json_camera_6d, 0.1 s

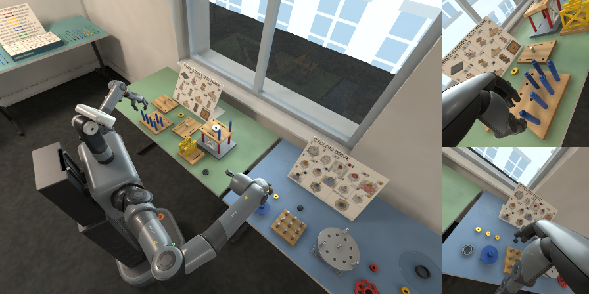R 149 205 1002, -3 63 78, 85 -39 35, 96, tips 17 -13 122, 29 106 123, 6 107 125, -18 107 121. L -559 -269 1583, -3 63 78, -95 22 -22, 33, tips 17 -22 124, 26 -71 125, 6 -71 125, -13 -40 67. Base. Camera 1207, 3 -63 -78
{"right": {"position": [0.149, 0.205, 1.002], "rotation": [-0.524, -0.671, 0.524, 0.851, -0.391, 0.351], "gripper": 0.096, "thumb": [0.017, -0.013, 0.122], "index": [0.029, 0.106, 0.123], "middle": [0.006, 0.107, 0.125], "ring": [-0.018, 0.107, 0.121]}, "left": {"position": [-0.559, -0.269, 1.583], "rotation": [0.305, 0.745, -0.593, -0.952, 0.217, -0.217], "gripper": 0.033, "thumb": [0.017, -0.022, 0.124], "index": [0.026, -0.071, 0.125], "middle": [0.006, -0.071, 0.125], "ring": [-0.013, -0.040, 0.067]}, "base": [0.000, 0.000, 0.000]}

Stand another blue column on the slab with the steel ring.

{"right": {"position": [0.150, 0.205, 1.002], "rotation": [-0.524, -0.671, 0.524, 0.851, -0.391, 0.351], "gripper": 0.096, "thumb": [0.017, -0.013, 0.122], "index": [0.029, 0.106, 0.124], "middle": [0.006, 0.107, 0.125], "ring": [-0.018, 0.107, 0.121]}, "left": {"position": [-0.560, -0.249, 1.606], "rotation": [0.306, 0.744, -0.594, -0.951, 0.217, -0.218], "gripper": 0.023, "thumb": [0.017, -0.027, 0.123], "index": [0.025, -0.065, 0.125], "middle": [0.006, -0.066, 0.125], "ring": [-0.013, -0.040, 0.067]}, "base": [0.000, 0.000, 0.000]}
